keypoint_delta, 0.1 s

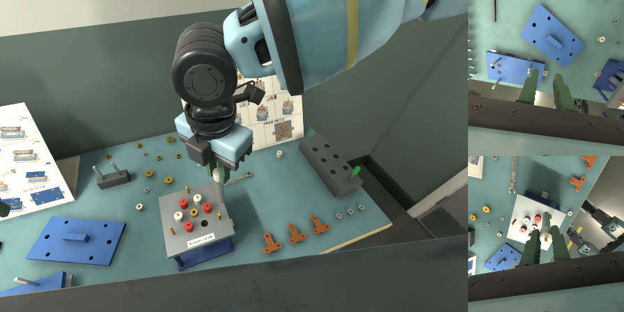R -29 334 237, 1 100 0, 82 -1 -57, 19. L -431 362 171, 0 100 0, 94 0 34, 26. Base. Head -7 50. Camera 614, 0 77 64, 100 0 0

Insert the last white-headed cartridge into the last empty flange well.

R469512476514500489482500508 L500501500500500500500500500 B500500500
